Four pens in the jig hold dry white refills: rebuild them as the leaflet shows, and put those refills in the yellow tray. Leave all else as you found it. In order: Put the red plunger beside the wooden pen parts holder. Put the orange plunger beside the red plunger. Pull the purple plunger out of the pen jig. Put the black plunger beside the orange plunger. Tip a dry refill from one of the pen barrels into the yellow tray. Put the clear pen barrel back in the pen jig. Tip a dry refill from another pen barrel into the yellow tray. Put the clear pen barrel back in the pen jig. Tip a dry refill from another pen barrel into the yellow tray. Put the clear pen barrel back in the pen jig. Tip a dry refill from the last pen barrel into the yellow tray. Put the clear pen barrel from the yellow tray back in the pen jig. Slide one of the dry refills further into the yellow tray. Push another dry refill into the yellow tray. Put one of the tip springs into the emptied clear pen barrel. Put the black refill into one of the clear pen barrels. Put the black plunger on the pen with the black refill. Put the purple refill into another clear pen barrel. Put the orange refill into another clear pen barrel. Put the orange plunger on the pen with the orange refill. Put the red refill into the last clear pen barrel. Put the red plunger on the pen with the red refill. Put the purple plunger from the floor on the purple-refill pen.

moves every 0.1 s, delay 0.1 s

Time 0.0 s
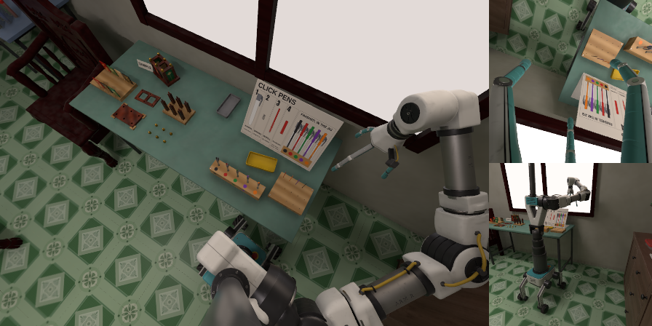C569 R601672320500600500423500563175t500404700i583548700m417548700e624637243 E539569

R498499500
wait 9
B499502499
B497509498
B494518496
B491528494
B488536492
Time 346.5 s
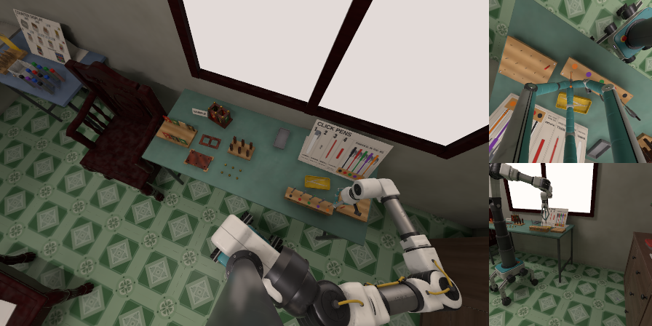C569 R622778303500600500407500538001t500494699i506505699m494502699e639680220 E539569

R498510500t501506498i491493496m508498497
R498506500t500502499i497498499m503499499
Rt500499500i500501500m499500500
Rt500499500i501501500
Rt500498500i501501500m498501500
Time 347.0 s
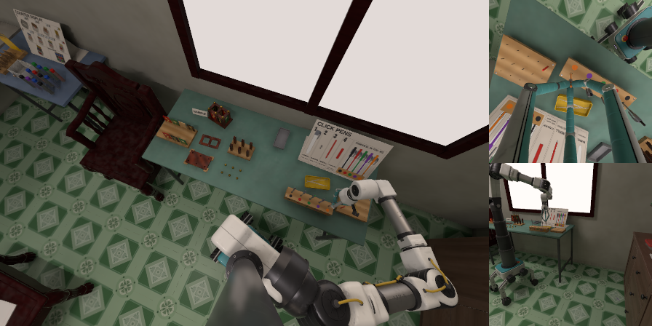C569 R622782303500600500407500538004t500492699i508506699m493503699e638682220 E539569

Rt500498500i502501500m498501500
Rt500494500i504502500m495503500
Rt500494500i505502500m494504500
Rt500495500
Rm498502500
R499497500i501500500
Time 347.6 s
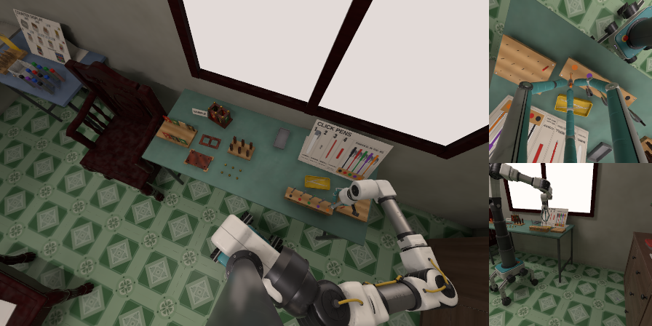C569 R622782303500600500407500538018t500485699i513508699m487507699e638682220 E539569

R500489500m500501500
R503481502
R514476511
R526478520
R538485528
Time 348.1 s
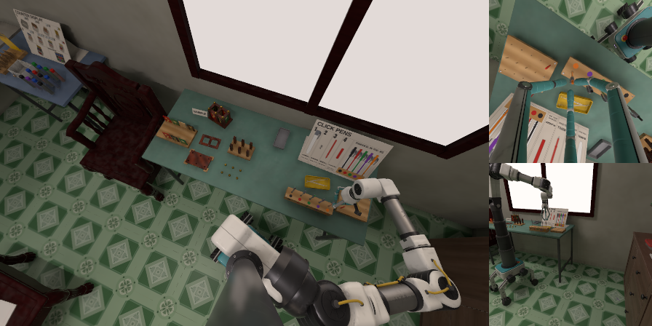C569 R623778304500600500407500538019t500484699i514508699m486508699e639680220 E539569

R545491532e499494525
R547499533e496499530
R546505532e494502533
R539515528
R531523522
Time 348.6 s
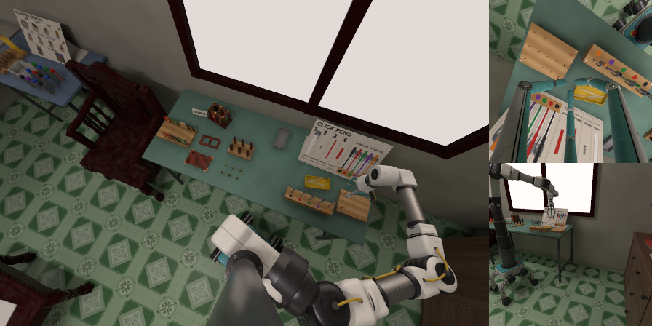C569 R642775317499600499407499538019t500484699i514508699m486508699e637679232 E539569

R519525514
R509522507
R502514502
R499508500
R498503499
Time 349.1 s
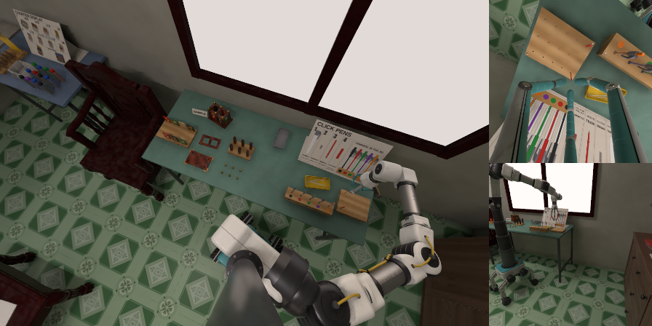C569 R651784323499600500407500538019t500484699i514508699m486508699e634684240 E539569

hold
hold
hold
R497506498t500504500i496498500m504498500
R497513497
R496517497t500500501i499499500m501500500
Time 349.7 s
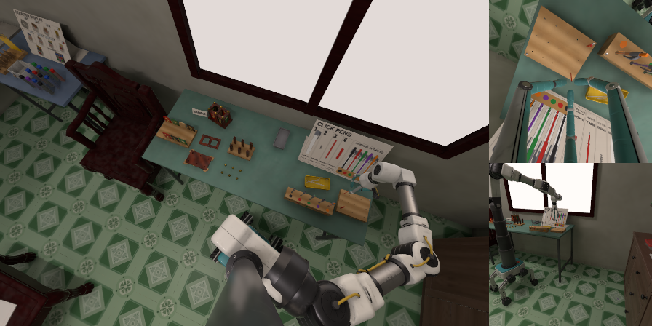C569 R651786323500600500407500538017t500485699i513508699m487508699e634684240 E539569

R498514498t500502500i496498499m503498499
R498509499t500501500i499499500m501499500
Rt500503499i496498499m503498499
Rt500501500i501501501m499500501
Rt500502500i499499500m501499500
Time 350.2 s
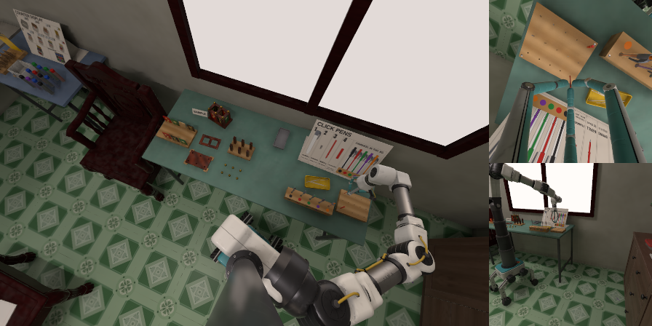C569 R650792322500600500407500538009t500488699i509505699m491505699e633687240 E539569

Rt500504501i497498501m503498501
Rt500504500
Rt500505500i496498500m504498500
Rt500505500i496498500m505497500
Rt500503499i495497498m504497498
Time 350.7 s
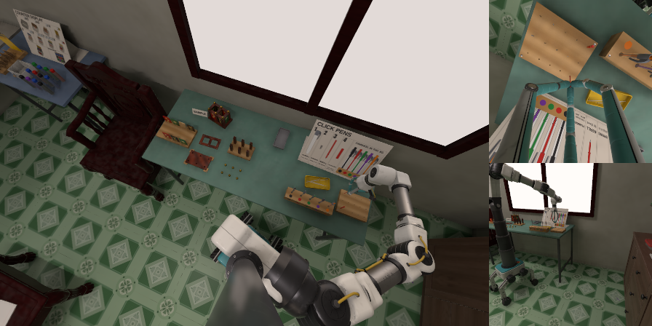C569 R650792322500600500407500538001t500494700i506503700m494504700e633687240 E539569

hold
Ri495497497m504498497
Ri496498498
hold
hold
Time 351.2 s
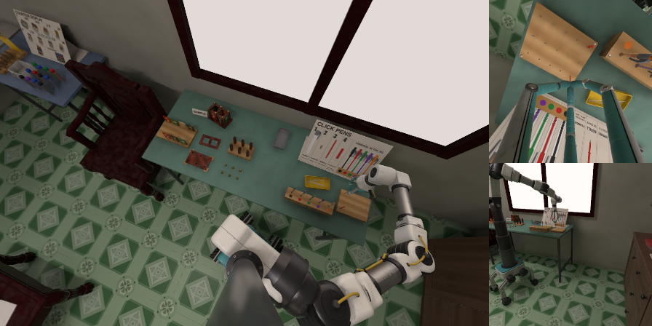C569 R650792322500600500407500538000t500494700i505503700m494503699e633687240 E539569

R499489500
R499479500
R499465500
R498457500
R495446500
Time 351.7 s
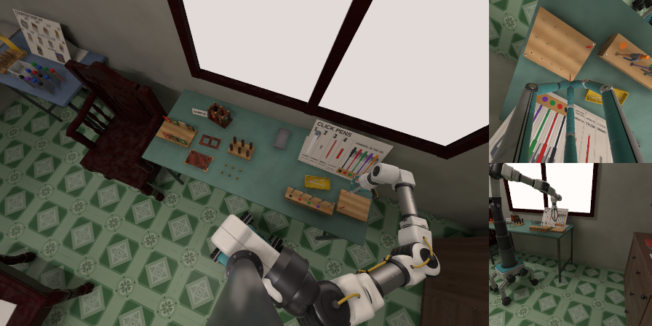C569 R650785322500600500407500538000t500494700i505503700m494503699e634685239 E539569

R491440499
R482437499
R472440498
R458450498
R447462497
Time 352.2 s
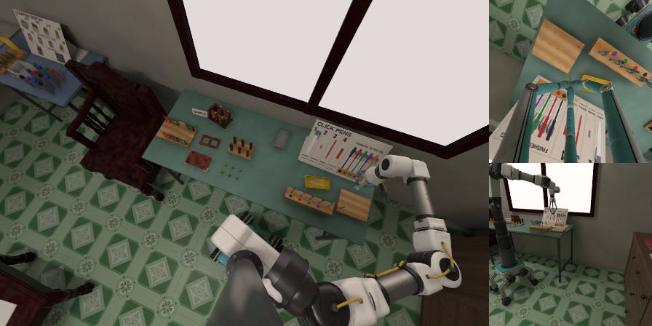C569 R644761322500600501407500538000t500494700i505503700m494503699e638674234 E539569

R439476496
R435487496
R433494496t500503498m503498499
R431497496e497503511
R431499496e496503515
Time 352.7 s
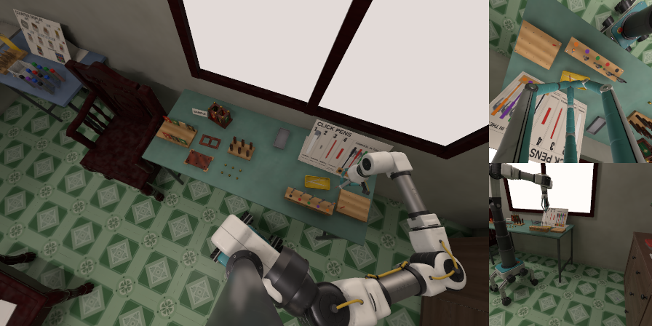C569 R619752321501600500407500538000t500494699i505503700m494504699e639672234 E539569

R431499496
R434499496
R439499496
R450499497
R464499497
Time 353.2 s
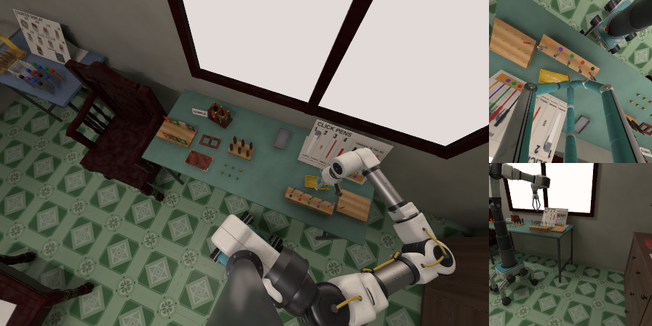C569 R592752319501600500407500538000t500494699i505503700m494504699e637674242 E539569

R478500498
R490501499
hold
hold
hold
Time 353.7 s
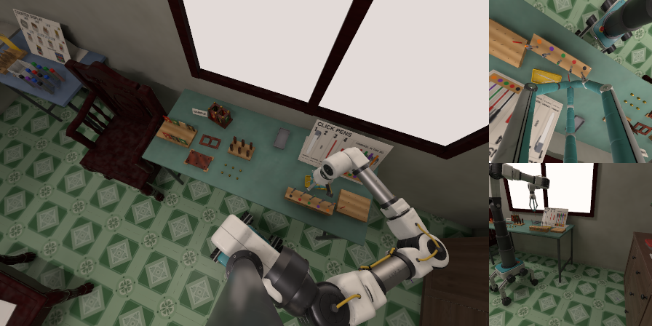C569 R585753318500600500407500538000t500494699i505503700m494504699e635675246 E539569

R498499500
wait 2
R495504500
R492509500
R492512499
R495511500
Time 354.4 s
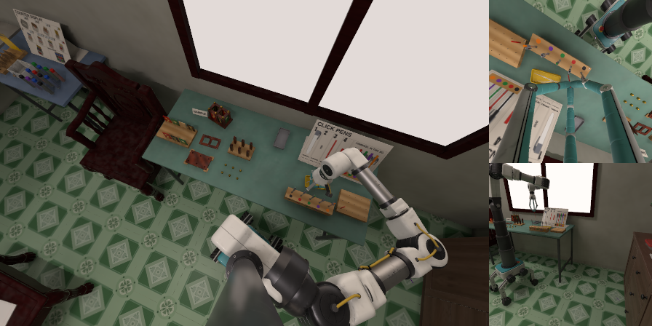C569 R584754318500600500407500538000t500494699i505503700m494504699e635676246 E539569

R497507500
hold
hold
hold
R499502499
R499505499
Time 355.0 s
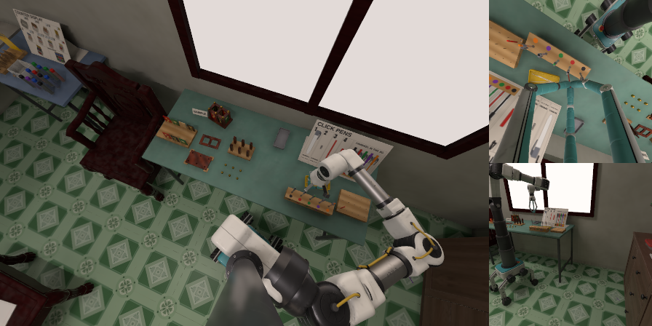C569 R583757318500600500407500538000t500494699i505503700m494504699e634678247 E539569

R500508499
R500508500500500501500
R502508500500500503500
R504507501500500505500
R506506500500500506500
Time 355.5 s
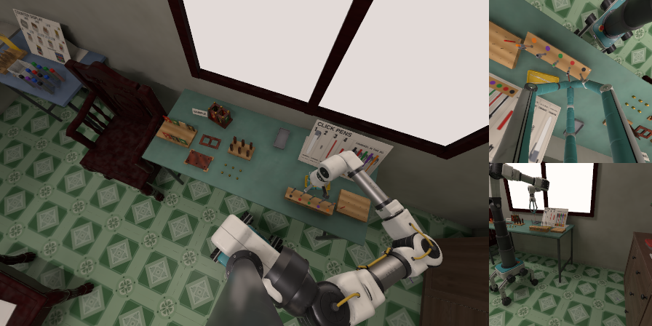C569 R583761318499600500407499538000t500494699i505503700m494504699e634679246 E539569

R506506500500500506500
R505508500500500505500
R503510501500500505500
R501513500
R499514500t500502500m504497498
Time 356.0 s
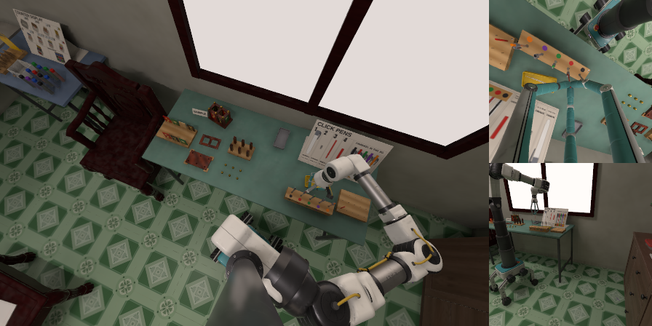C569 R585764319490600500408491538000t500494699i505503700m494504699e635682242 E539569

R498510499
hold
hold
hold
hold
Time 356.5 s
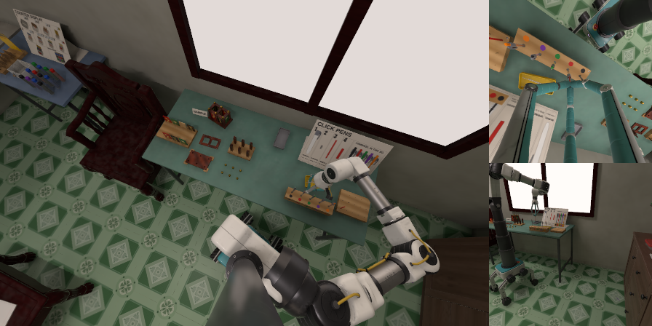C569 R585768318489599500408490538000t500493699i505503700m494503699e634684241 E539569

R497508501500500498500
R496518501500500497500
R494526501500500496500
R494528500500500496500
R494526500500500496500
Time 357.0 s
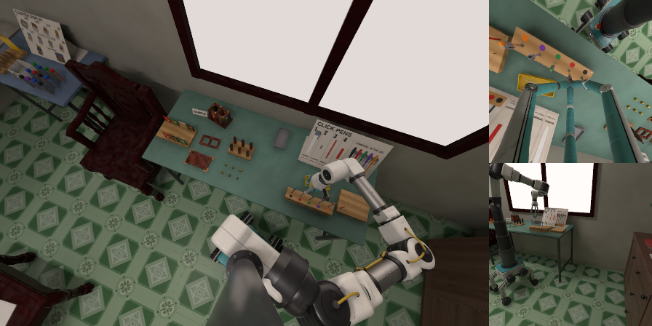C569 R585774319492600499408493538000t500493699i505503699m494503699e633686242 E539569

R495523500500500496500i498499499m503499499
R497515500t500501500i499500500m501500500
Rt500499500i501500500m499500500
Rt500498500i501501500m499500500
R498499500t500498500i502501500m498501500
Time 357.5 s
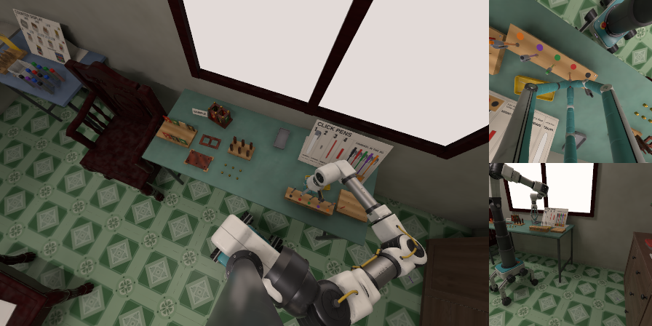C569 R584782319496600499407496538002t500493700i506503700m493504699e631690245 E539569

R498499500t500497500i502501500m498501500
Rt500495500i505503500m496503500
hold
hold
hold
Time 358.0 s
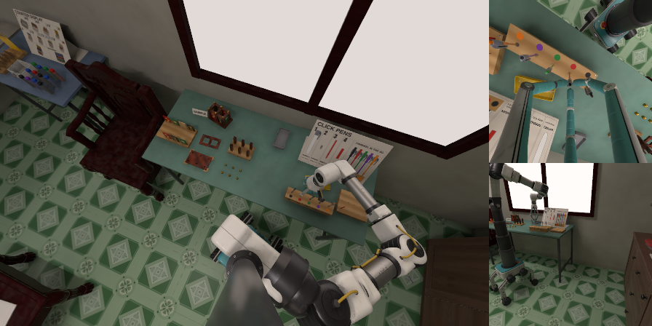C569 R584782319496600499407496538014t500487699i511507700m488507699e631690245 E539569

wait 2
R501488499t500497500i503502500m498502500e505491497
R507479497
R523474493m498501500
R540479487500500499500i501500500
R555487482
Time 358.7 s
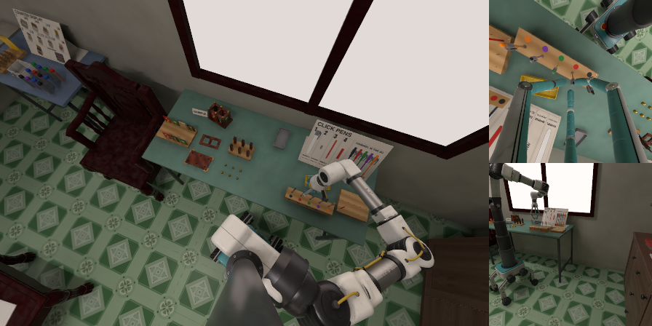C569 R588776317496600499407496538020t500484700i514508700m486508700e633686243 E539569

R561493480500500498500
R563497479
R563498480500500498500
R563499480
R562501480500500498500e506489470
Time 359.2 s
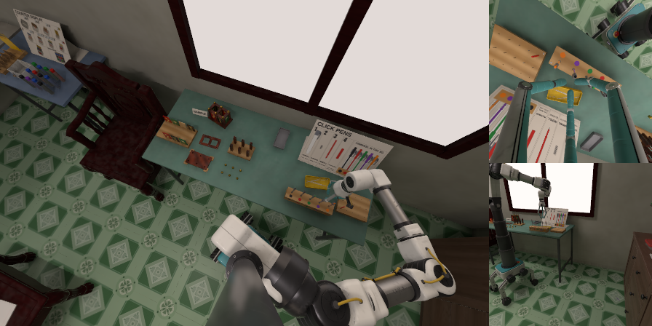C569 R615774309498600500407498538020t500484700i514508700m486508700e638680228 E539569

R561508481e504492475
R557518482500500498500
R545532486
R531542489
R516541494
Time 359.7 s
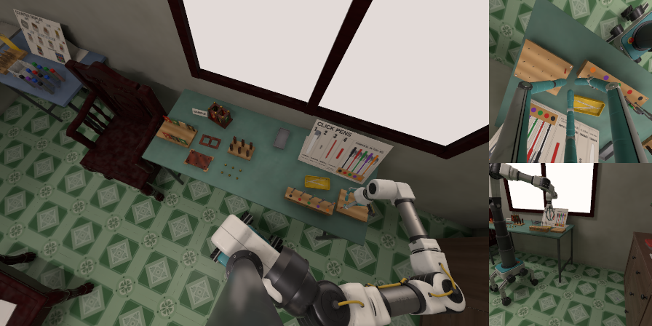C569 R639781302499600499407499538020t500484700i514508700m486508700e639679219 E539569

R507532497
R501519500
R498509500501500499500
hold
hold
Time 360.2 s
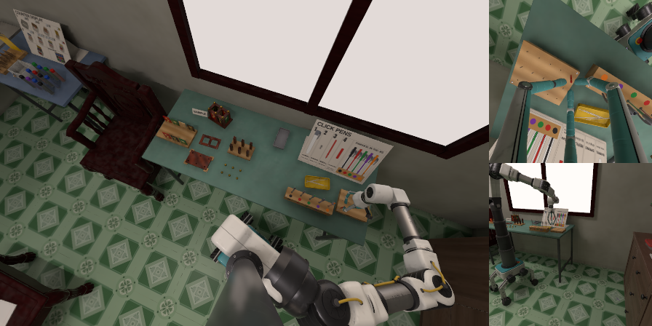C569 R642793301500600500407500538020t500484700i514508700m486508700e637684220 E539569

R499499499
hold
R499499500
hold
R498502500t500502499i497499499m502499499
R497510500t500506498i492495497m507496497
R496515500t500501500i498499500m501499500
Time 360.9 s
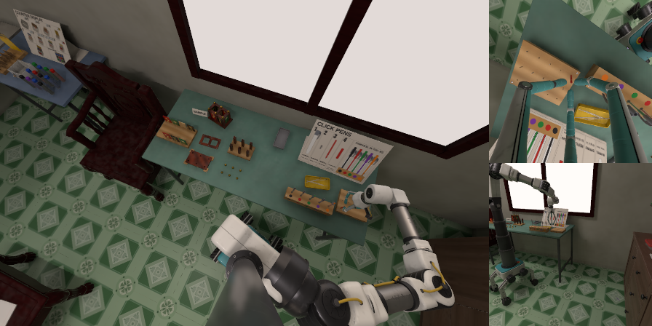C569 R642793301500600500407500538017t500485699i513507699m487508699e637684220 E539569

R497516500t500503500i496497499m504497499
R498512500t500499501i503502501m498501501
Rt500502499i497498499m502499499
Rt500499500i503502501m498502501
Rt500499501i502501501
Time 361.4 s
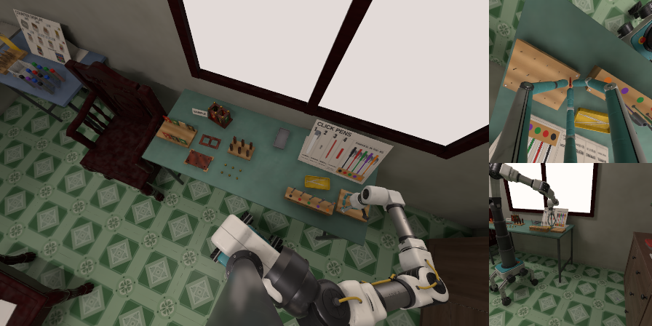C569 R641799301500600500407500538009t500488698i509505698m490505698e636687221 E539569

R498499500t500502501i498499501m501499501
hold
Rt500505500i496498500m503498500
Rt500505500i496498500m503498500
Rt500505500i496498500m503498500
Rt500501500i499500500m500501500
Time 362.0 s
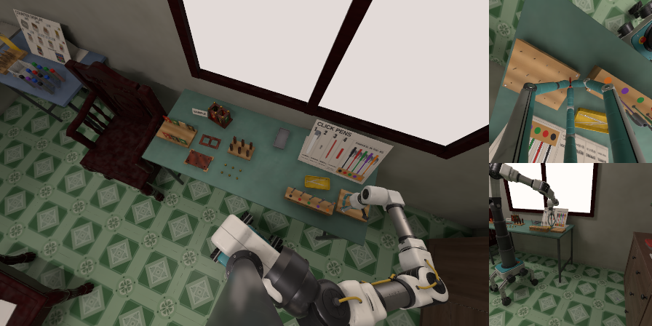C569 R641799301500600500407500538004t500492700i507504700m492505699e636687221 E539569

Rt500504498i495497497m506497498
Rt500508496i489493495m511493495
Rt500509496i488492494m512492494
Ri489493495m512493495
Ri489494495
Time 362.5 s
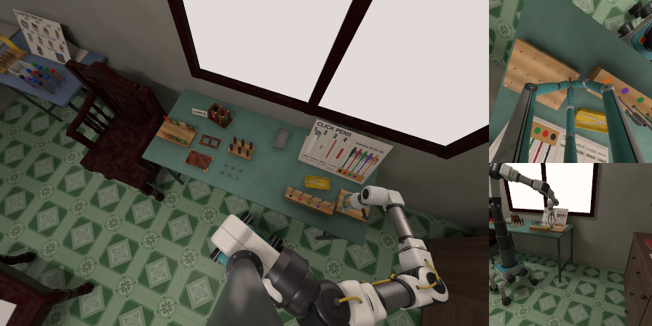C569 R641799301500600500407500538001t500494699i505503699m492504699e636687221 E539569

hold
hold
R499488500
R499475500
R498457500
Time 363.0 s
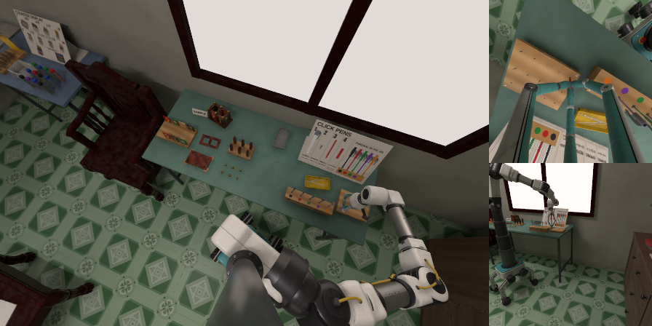C569 R641799301500600500407500538001t500494699i505503699m492504699e636687221 E539569

R496445500
R491438502
R484436504e508472494
R472440508i489495496m512492495e506477500
R461447512e504482508
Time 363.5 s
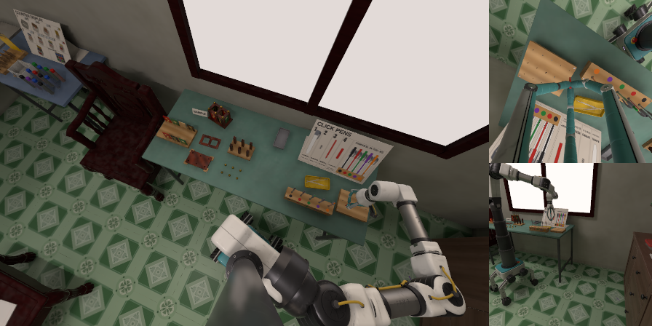C569 R639777302500600501407500538001t500494699i505503699m492504699e639678217 E539569

R449461515e502490514
R441473518
R436486519
R434493520
R433498520
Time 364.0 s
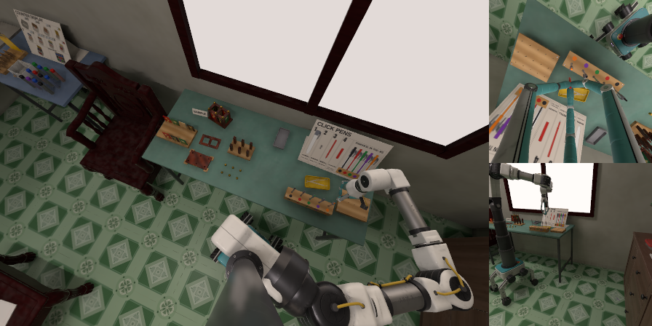C569 R619761309500600501407500538001t500494699i505503699m492504699e640673224 E539569

R433500520
R435502519
R439503518
R452506513
R467507509
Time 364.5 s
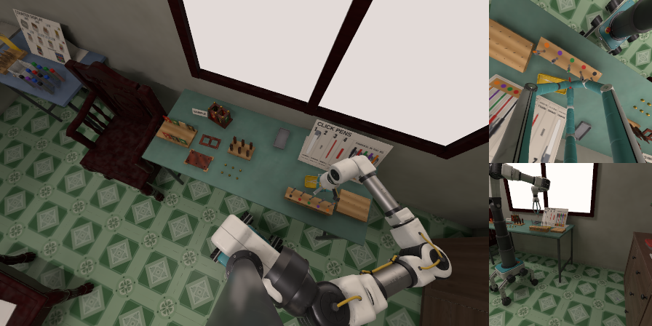C569 R592762317500600500407500538001t500494698i505503699m492504699e636678241 E539569

R482507504t500507498i489496496m512493495
R492505502
hold
hold
hold
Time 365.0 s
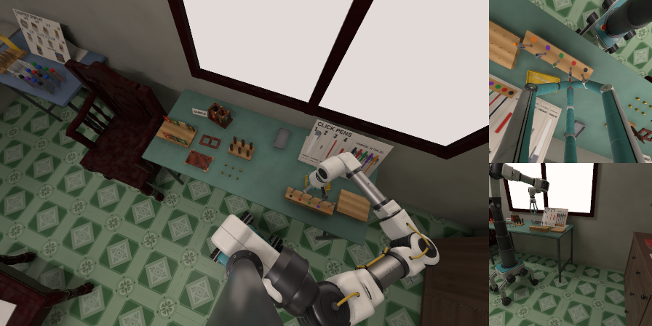C569 R584764319500600500407500538001t500494699i504503699m492504699e633681246 E539569

hold
R498504499
R497509499m513494494
R497512499
R498512500e499502500
R499509500
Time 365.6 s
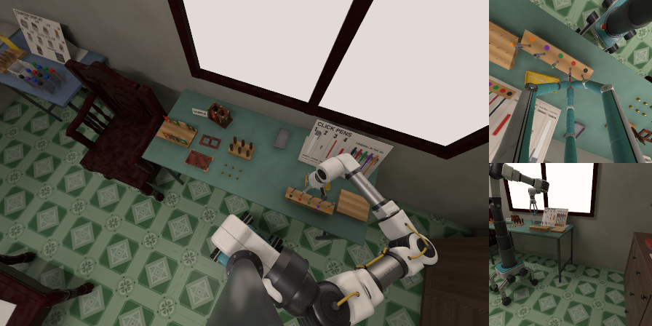C569 R583767319500600500407500538001t500494699i505504699m492504699e633682246 E539569

R499506500
hold
hold
hold
R498500499
R498501498
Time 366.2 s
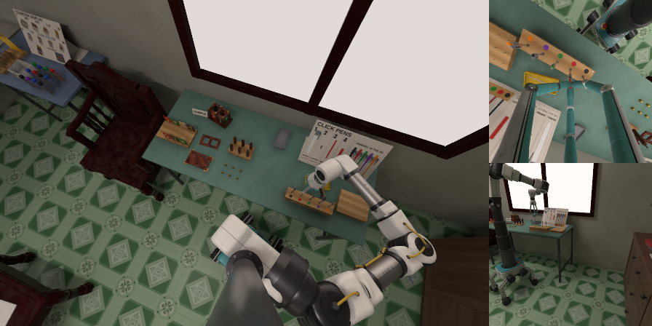C569 R584770319500600500407500538001t500494699i505504699m492504699e633683246 E539569

R498502498
R498503499
R499504500
R499504500
R499503500
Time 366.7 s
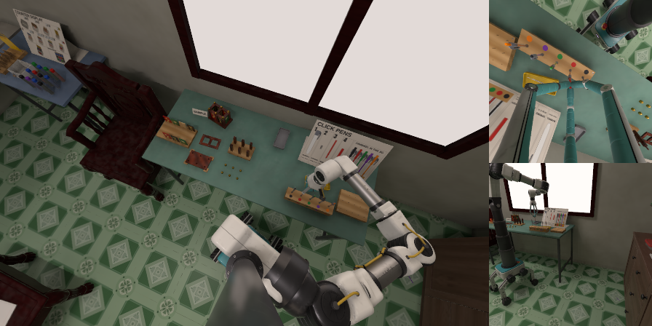C569 R583772318500600500407500538001t500494699i505504699m492504699e633683246 E539569

hold
hold
hold
R499504500
R500510499
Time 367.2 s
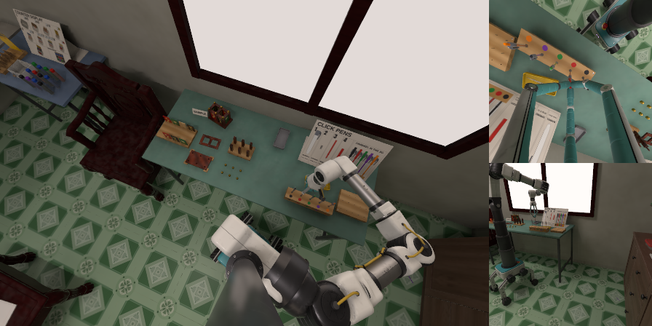C569 R584772318500600500407500538001t500494699i505504699m492504699e632684246 E539569

R500515498
R500517498
R499518498
R498518498
R498515499
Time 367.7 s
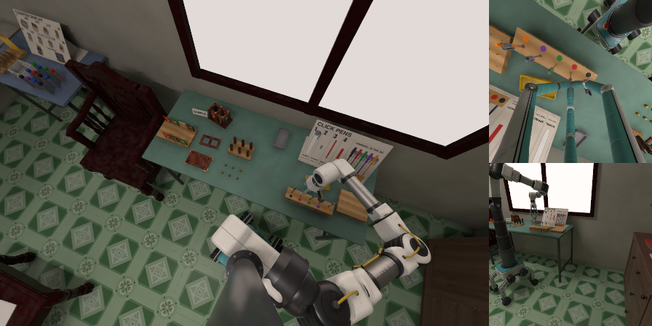C569 R584779318500600500407500538001t500494699i505504699m492504699e632687246 E539569

R499511499
hold
hold
R498498500
R498494500
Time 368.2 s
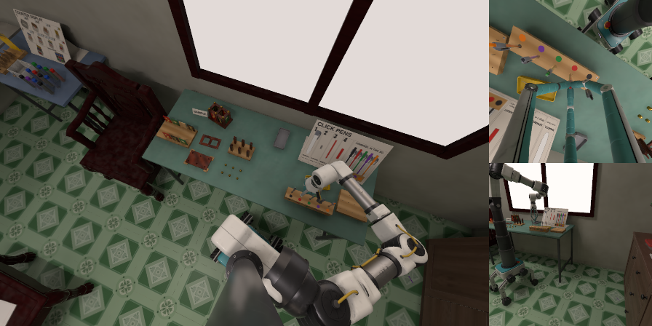C569 R584783318500600500407500538001t500494699i505503699m492504698e631689245 E539569

R498489500
R499485500t500507497i491493495m510494496
R499487499i492494496m509495497
R499490500
Ri491495496
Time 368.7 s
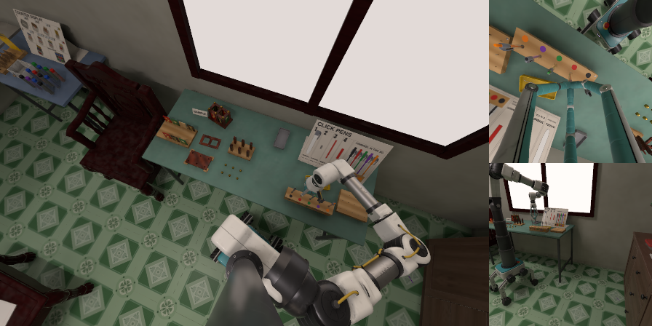C569 R584779318500600500407500538000t500495698i503502698m494503698e632687245 E539569

Ri491496496m511494496
hold
hold
R498505499
R498510499
R498513499
